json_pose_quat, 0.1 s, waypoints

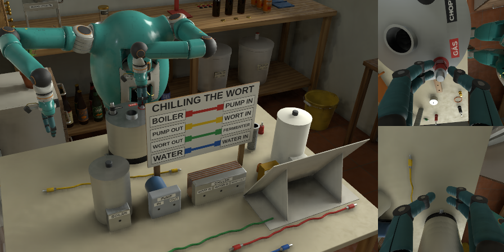R 391 -453 973, 0 0 -100, -100 -9 0, 21, tips 0 -20 146, 12 19 147, -12 18 146. L 343 -62 1002, 0 0 -100, -97 22 0, 26, tips 0 22 146, 12 -21 147, -12 -21 147. Base. Camera 1815 -509 1877, -76 35 -55, 40 91 2
{"right": {"position": [0.391, -0.453, 0.973], "rotation": [0.001, -0.739, 0.674, 0.001], "gripper": 0.021, "thumb": [0.000, -0.020, 0.146], "index": [0.012, 0.019, 0.147], "middle": [-0.012, 0.018, 0.146]}, "left": {"position": [0.343, -0.062, 1.002], "rotation": [0.002, -0.623, 0.782, -0.001], "gripper": 0.026, "thumb": [0.000, 0.022, 0.146], "index": [0.012, -0.021, 0.147], "middle": [-0.012, -0.021, 0.147]}, "base": [0.000, 0.000, 0.000]}

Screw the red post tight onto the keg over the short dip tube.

{"right": {"rotation": [-0.004, -0.739, 0.674, 0.000], "thumb": [0.000, -0.020, 0.145]}, "left": {"position": [0.342, -0.064, 1.002], "rotation": [0.002, -0.889, 0.458, 0.000]}}
